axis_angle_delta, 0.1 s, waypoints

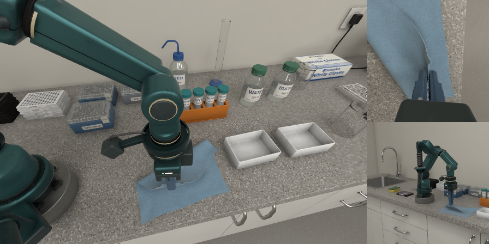R 177 -251 58, -1 0 -100, -80 -60 0, 3. Camera 67 -356 407, 58 38 -72, 55 -83 0

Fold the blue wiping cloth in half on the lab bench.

position: -2.4 -1.0 0.0; rotation: -0.01 0.01 -1.00 17.1; gripper: 0.5
